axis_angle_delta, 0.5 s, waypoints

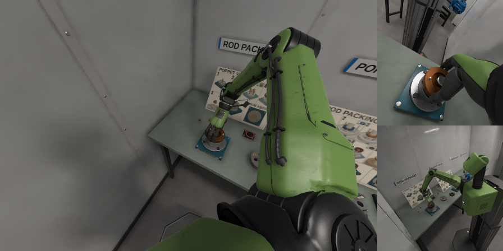R 430 -355 107, 1 -1 -100, -46 89 -2, 89, tips 17 1 125, 22 105 124, 3 105 125, -23 92 123. Base. Head -26 49. Camera 122 -35 640, 59 -29 -75, -44 -90 0

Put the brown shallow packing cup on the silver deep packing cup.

position: 0.0 0.0 -1.0; rotation: 0.30 -0.73 0.61 0.1; gripper: 7.4; thumb: -0.1 3.4 -0.3; index: -0.2 -1.4 0.3; middle: 0.1 -1.2 0.1; ring: 0.3 -0.8 0.0
base: 0.0 0.0 0.0
